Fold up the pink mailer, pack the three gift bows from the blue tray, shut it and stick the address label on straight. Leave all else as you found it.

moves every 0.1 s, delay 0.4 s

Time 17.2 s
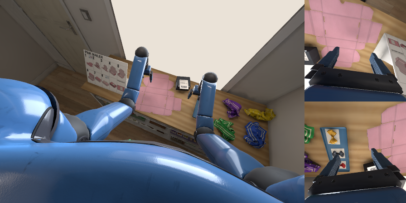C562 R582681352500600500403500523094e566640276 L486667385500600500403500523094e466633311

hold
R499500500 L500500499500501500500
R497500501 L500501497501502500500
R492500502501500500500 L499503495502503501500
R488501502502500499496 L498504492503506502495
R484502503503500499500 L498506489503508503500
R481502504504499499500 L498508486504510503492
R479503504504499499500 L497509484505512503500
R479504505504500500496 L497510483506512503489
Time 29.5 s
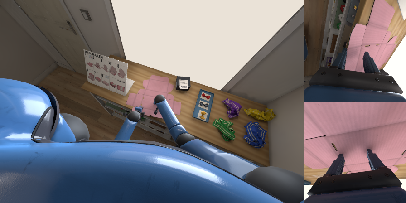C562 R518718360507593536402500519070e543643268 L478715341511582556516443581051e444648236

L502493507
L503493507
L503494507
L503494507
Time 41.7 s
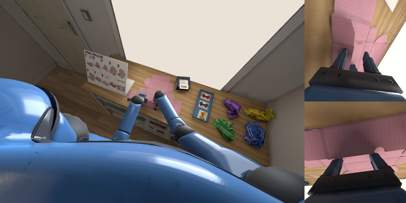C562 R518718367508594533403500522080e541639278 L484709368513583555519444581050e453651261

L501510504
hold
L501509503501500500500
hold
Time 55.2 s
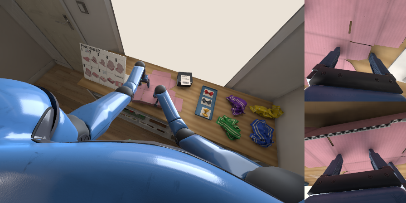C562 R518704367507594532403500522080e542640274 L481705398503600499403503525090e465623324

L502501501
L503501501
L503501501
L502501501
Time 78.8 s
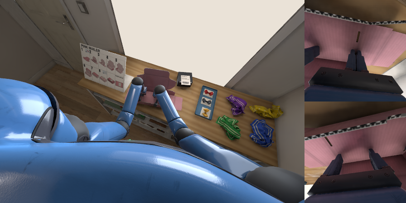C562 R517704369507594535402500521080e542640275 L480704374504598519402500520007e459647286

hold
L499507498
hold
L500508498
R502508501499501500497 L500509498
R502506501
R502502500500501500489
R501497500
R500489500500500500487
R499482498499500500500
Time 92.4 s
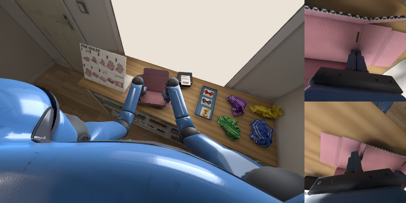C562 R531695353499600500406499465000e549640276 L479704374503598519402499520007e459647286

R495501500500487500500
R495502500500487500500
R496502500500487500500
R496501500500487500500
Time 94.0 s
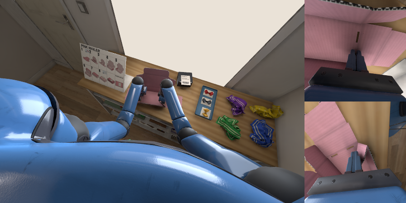C562 R522696351500600500459500409000e545640275 L480704374503598519402499520007e459647286

hold
hold
hold
R501500502
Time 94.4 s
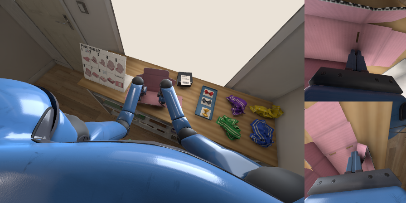C562 R522696351500600500463500407000e545640275 L480704374503598519402499520007e459647286

R503499504
R506499506501500500500
R508498507
R511498508
R513498509
R516499507
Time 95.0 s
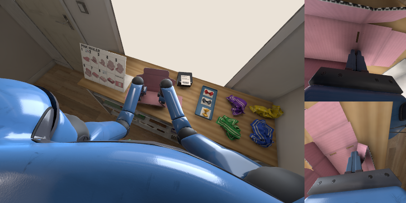C562 R523696352500600500462500407000e545640276 L480704374503598519402499520007e459647286

R518500505500499501500
R518500503501500503500
R517501502501500506500
R516502501501500508500
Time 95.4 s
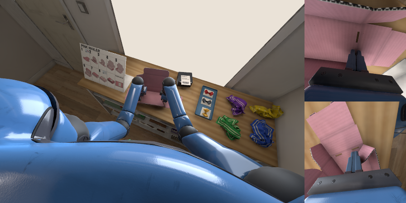C562 R527695355500600500462500407000e547639277 L480704374503598519402499520007e459647286

R516502501502500510500
R516502503502500510500
R515502505502499508500
R514501508502499507500
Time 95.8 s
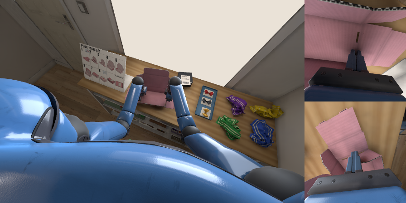C562 R535695356493600502463499407000e552640276 L480704374503598519402499520007e459647286

R515500510501499508500
R515500511501499508500
R514500512502499508500
R513500514502499507500
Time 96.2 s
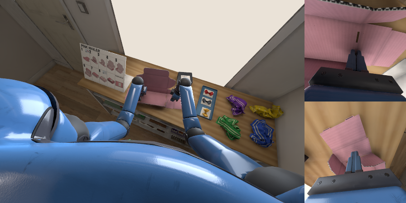C562 R542695357479598504464497407000e557641276 L479704374503598519402499520007e459647286

R512501515502499507500
R510501516502499508500
R508501516501500508500
R508501518501500507500
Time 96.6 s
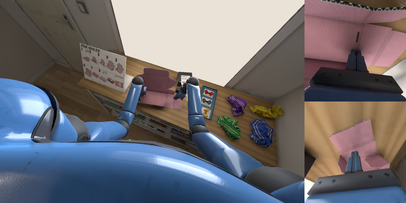C562 R548695362467594506466494406000e562638280 L479704374503598519402499520007e459647286

R508501521501500506500
R507501521501500506500
R506501520502500507500
R504502515502500507500
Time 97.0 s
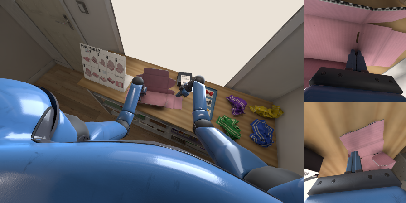C562 R552696368458590507468493406000e565635285 L479704374503598519402499520007e459647286

R501503511501500506500
R494506508501500505500
R488508506501500504500
R487506503
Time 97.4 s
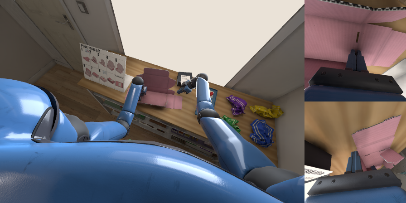C562 R555696378447585509469491405000e571623298 L480704374503598518402499520007e459647286

R489502501
R492501500
R495500500
hold
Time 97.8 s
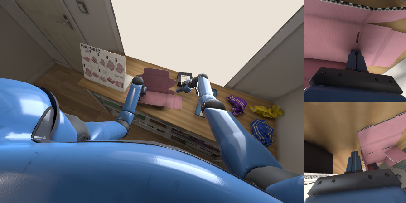C562 R551699380441580510470490405000e571616304 L479704374503598518402499520007e459647286

hold
hold
R500501500
R499501500
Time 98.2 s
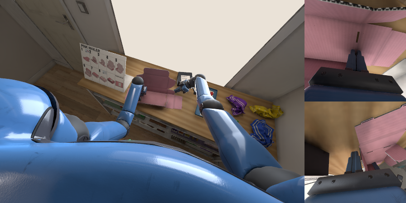C562 R548699380442581510470490405000e570618303 L480704375503598519402499520007e459647286

R498502499499501500500
R498501498
R497501496500501500500
R498501496500502499500
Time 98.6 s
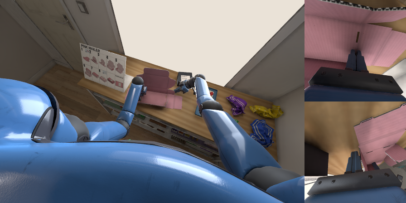C562 R548699380442581510470490405000e570619302 L480704374503598519402499520007e459647286

R498501496499504499500
R498500496499504499500
R499500496500504499500
R499500496500504499500
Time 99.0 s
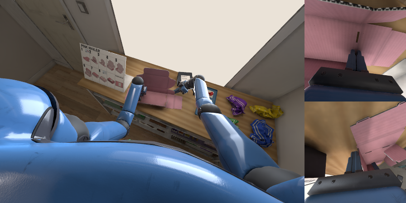C562 R547699378443581511467490406000e568624298 L479704374503598519402499520007e459647286

R498500496500504499500
R498500496500504499500
R498500496499505499500
R498501496499505499500
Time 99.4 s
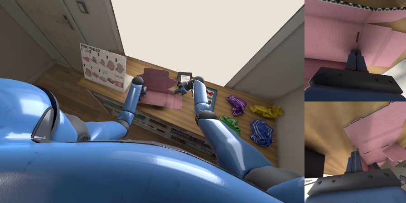C562 R547699377445582514462490408000e567628293 L480704374503598519402499520007e459647286

R497500497500505499500
R497500497500505499500
R497500497500505499500
R496501497500505499500
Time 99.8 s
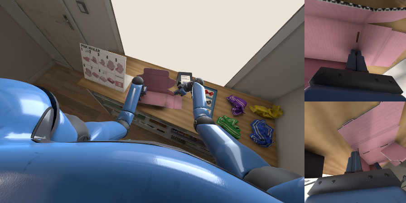C562 R546698375447583518455490411000e566633288 L479704374503598519402499520007e459647286

R496500497500506498500
R497500498500506498500
R497500498500506499500
R496500498500506499500
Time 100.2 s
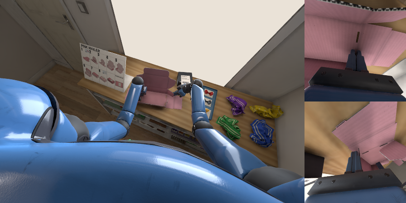C562 R545698373451584522447492415000e563638281 L479704374503598519402499520007e459647286

R496500497499506498500
R496500498499506498500
R496500498500506498500
R496500498500506498500
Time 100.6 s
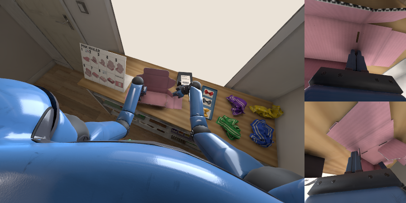C562 R544698371455585526440493420000e562640278 L479704374503598518402499520007e459647286

R496500499500506498500
R496500499500506498500
R496500499499506498500
R496500499499506498500
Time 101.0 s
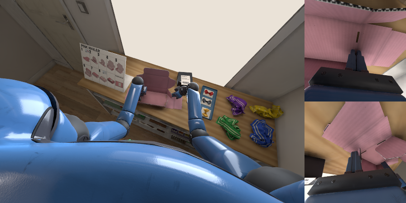C562 R542698370461587530432495427000e560642273 L479704375503598518402499520007e459647286

R496500499500506498500
R495500499500506498500
R495500500499506498500
R496500500499506498500
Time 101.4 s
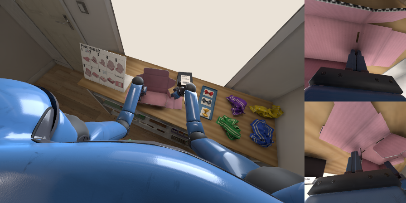C562 R540697369466588533426497433000e558643271 L479704375503598518402499520007e459647286

R496500500500506498500
R495500500500507498500
R495500500500507498500
R495500500500506498500
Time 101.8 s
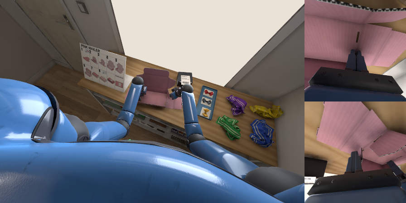C562 R538697368473590535419499441000e556644268 L480704375503598518402500520007e459647286

R495500500500506498500
R495500500500506498500
R496500501499506498500
R495500501499506498500
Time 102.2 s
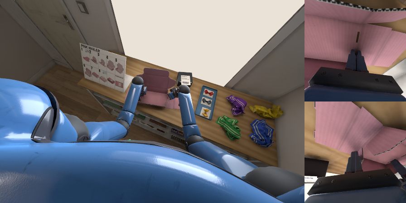C562 R536697368480590538414502449000e555645266 L480704375503598518402500520007e459647286

R495500501500506499500
R495500501500506499500
R496501502500507499500
R496501502499507499500
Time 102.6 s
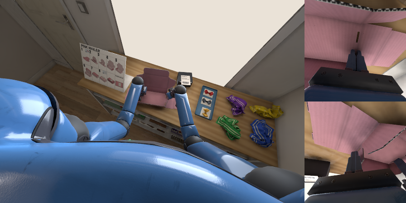C562 R534697368487591539409505458000e553645266 L480704374503598518402500520007e459647286

R495500502499506499500
R495500502500506499500
R495500502500506499500
R495501502499506499500
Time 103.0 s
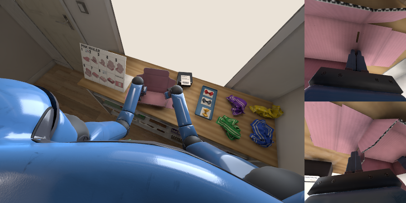C562 R533697368492591540406506466000e552645266 L480704375503598518402500520007e459647286

R495501502499507499500
R495500502499507500500
R495500502499507500500
R495501502500507500500
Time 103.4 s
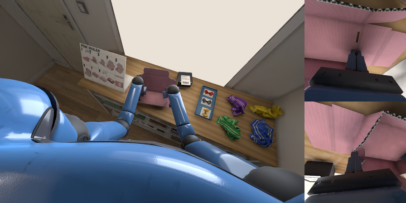C562 R530697369498592540403508477000e550644268 L480704374503598518402500520007e459647286

R495501503500507501500
R496501503500507501500
R496501503500507501500
R496501504500507502500
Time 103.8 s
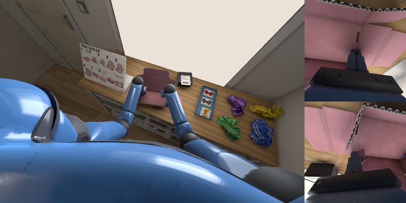C562 R528697369503592540401508488000e548643269 L480704374503598518402500520007e459647286

R496501505500507502500
R496501504500507501500
R496501504500508502500
R496501505500508503500
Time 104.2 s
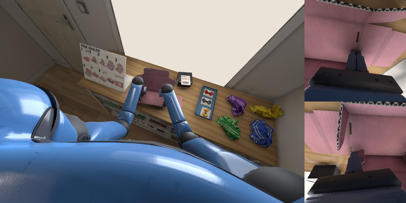C562 R526697370505592539400506499000e546642271 L480704374503598518402500520007e459647286

R496501505500508504500
R496501505501508504500
R497501505501508504500
R497501506501508503500
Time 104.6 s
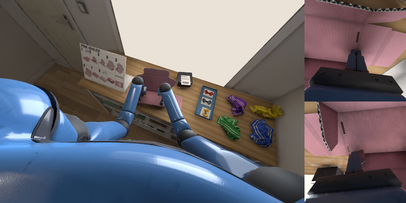C562 R525698372507592539400504509000e545641273 L480704374503598518402500520007e459647286

R498501506500507503500
R498501505500506503500
R499501504500504502500
R500501503500502501500
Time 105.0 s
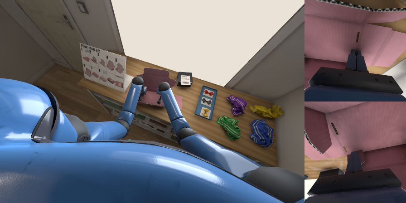C562 R523698374507592539403498523000e544640275 L480704374503598518402500520007e459647286

hold
hold
hold
hold
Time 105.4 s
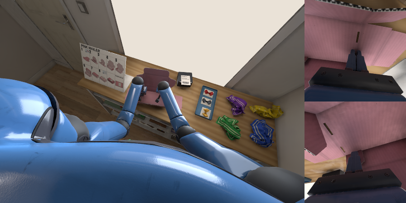C562 R522698375507592538405495529000e543639277 L480704374503598518402500520007e459647286

hold
R500500500500499499500
R501500499500498499500
R503500497500495498500
R504500496500493497500
R506500495499491496500
R508499494499489495500
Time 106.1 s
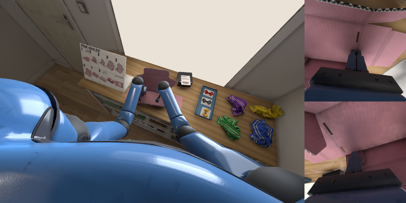C562 R523698375507592539404495528000e544639277 L480704374503598518402500520007e459647286

R508499493500487496500
R509499493499486497500
R510499493499487497500
R510500494499487497500
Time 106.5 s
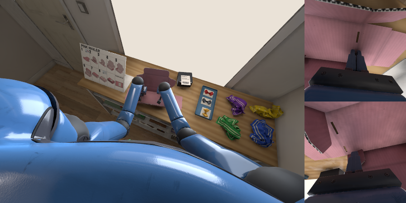C562 R525698373507592539401500517000e545641274 L480704375503598518402500520007e459647286

R510500496498486498500
R511500497498486499500
R512500499498487499500
R513500500497487500500
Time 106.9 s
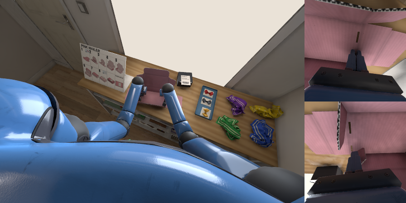C562 R529697369503592539400505496000e548643269 L480704374503598518402500520007e459647286

R512500500497486500500
R511500499498486499514
R509499498497487498506
R508499496496488497507
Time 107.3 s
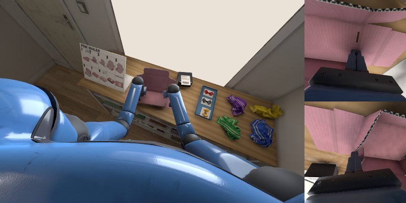C562 R533697368498593537403507478000e550644268 L480704374503598518402500520007e459647286

R507499495496487497500
R507498495496487497495
R506498494496487496500
R505498493496487496500
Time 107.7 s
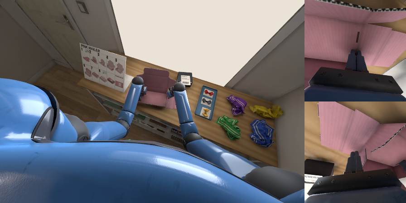C562 R538696367492595531411507455014e553644270 L480704374503598518402500520007e459647286

R504498492496488497500
R502499492496488497509
R500500491496487496500
R499499489496487497507
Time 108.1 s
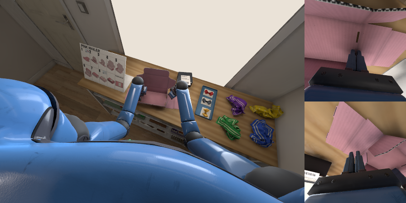C562 R541695364492597524422509438008e554643271 L480704374503598518402500520007e459647286

R498499486496487497500
R497500484496487497508
R496501482496487497500
R497500481496487497508
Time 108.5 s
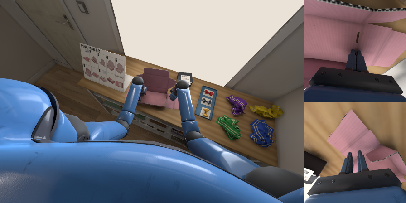C562 R542695360492598518434509425017e554643271 L480704374503598518402500520007e459647286

R497500482496487497500
R497500484496487497509
R496500487497487497500
R495501490497488498506
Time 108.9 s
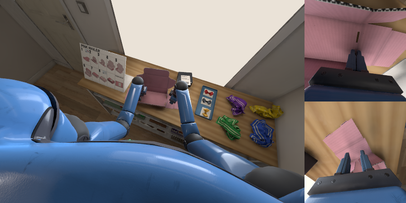C562 R541694353494599511451507413032e553644268 L480704374503598518402500520007e459647286

R494501495497490498500
R494501498497492498500
R495501499498494499500
R497501500499497499500
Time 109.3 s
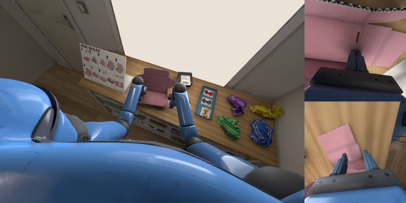C562 R539694345497600505472504404055e553646264 L480704375503598518402500520007e459647286

R499500501499499499500
R500500501499499500505
hold
hold
